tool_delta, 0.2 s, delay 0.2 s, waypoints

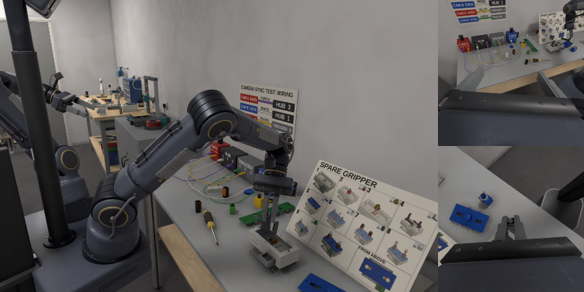R 144 442 713, -18 83 -52, -95 0 31, 11. L -541 213 1158, 89 43 13, 12 5 -99, 110. Base. Camera 1497, 0 30 95, 100 0 0

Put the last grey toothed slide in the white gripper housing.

R489487491510499485489 L500500500
